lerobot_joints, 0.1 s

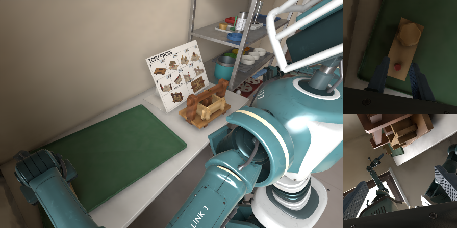R joints 116 109 -125 113 -29 73 -172, 307 -315 976, 15 94 -32, -20 -29 -94, 110. L joints 111 107 -106 96 -95 73 -1, 349 617 922, 36 6 -93, 17 -99 0, 34. Torso joints 349. Base. Camera -54 525 1448, 59 -48 -64, -61 -79 3
{"right_j1.pos": 115.7, "right_j2.pos": 109.1, "right_j3.pos": -124.6, "right_j4.pos": 113.1, "right_j5.pos": -29.0, "right_j6.pos": 72.8, "right_j7.pos": -172.2, "right_grip.pos": 100, "left_j1.pos": 110.8, "left_j2.pos": 107.3, "left_j3.pos": -106.0, "left_j4.pos": 96.2, "left_j5.pos": -95.2, "left_j6.pos": 73.0, "left_j7.pos": -0.6, "left_grip.pos": 30, "t1.pos": 349.5, "forward.pos": 0.0, "left.pos": 0.0, "turn_left.pos": 0.0}

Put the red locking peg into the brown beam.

{"right_j1.pos": 115.6, "right_j2.pos": 109.1, "right_j3.pos": -124.5, "right_j4.pos": 113.1, "right_j5.pos": -29.0, "right_j6.pos": 72.7, "right_j7.pos": -172.1, "right_grip.pos": 100, "left_j1.pos": 110.5, "left_j2.pos": 107.4, "left_j3.pos": -106.5, "left_j4.pos": 96.2, "left_j5.pos": -95.2, "left_j6.pos": 72.1, "left_j7.pos": -0.6, "left_grip.pos": 30, "t1.pos": 349.5, "forward.pos": -0.2, "left.pos": 0.1, "turn_left.pos": 0.0}
